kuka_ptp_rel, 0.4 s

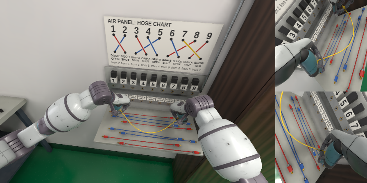R joints 72 32 -56 87 53 -67 -13, 827 -107 118, 18 -22 -96, 61 79 -7, 0, tips 25 46 132, 28 73 135, 9 55 78. L joints 47 36 -29 115 29 -90 20, 690 212 132, 4 16 -99, -97 26 0, 0, tips 25 -44 133, 27 -72 135, 9 -56 79. Torso joints 537. Base. Camera 276 -102 708, 70 35 -63, 48 -88 4

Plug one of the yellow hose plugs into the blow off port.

R: PTP_REL {A1 3.77, A2 -0.96, A3 -2.36, A4 -5.37, A5 7.85, A6 -3.22, A7 -19.26}
L: PTP_REL {A1 2.65, A2 -1.80, A3 -1.82, A4 -2.40, A5 5.82, A6 5.66, A7 -9.57}
